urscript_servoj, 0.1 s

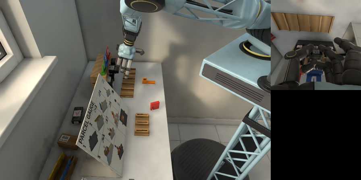R joints -63 71 -57 112 -80 -53 -8, 665 253 171, 17 18 -97, -73 69 0, 11, tips 0 -18 176, 30 67 179, 0 17 179, -30 -25 119. Torso joints 730. Base. Camera -110 814 840, 57 -48 -67, -65 -76 0
servoj([-1.1053, 1.2334, -0.9922, 1.9568, -1.4031, -0.9309, -0.1325])
rq_move(237)
set_thumb([0.000, -0.018, 0.176])
set_index([0.030, 0.067, 0.179])
set_middle([0.000, 0.017, 0.179])
set_ring([-0.030, -0.025, 0.119])
set_torso([0.730])
set_base([0.000, 0.000, 0.0000])

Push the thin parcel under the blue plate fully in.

servoj([-1.1051, 1.2345, -0.9914, 1.9502, -1.4065, -0.9297, -0.1252])
rq_move(238)
set_thumb([0.000, -0.017, 0.176])
set_middle([0.000, 0.016, 0.179])
set_base([0.000, 0.000, 0.0005])
